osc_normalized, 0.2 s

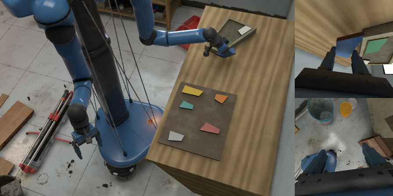R 347 -399 199, 27 -18 -95, -8 -98 16, 94. L 380 537 97, 23 52 -82, -92 40 0, 43. Base. Camera 1039 -545 1511, -45 33 -83, 68 72 -8

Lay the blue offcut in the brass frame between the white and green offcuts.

[0.000, 0.000, 0.000, 0.000, 0.000, 0.000, -1.00, -0.111, 0.268, -0.013, 0.006, -0.011, 0.119, 0.29, 0.000, 0.000, 0.000]
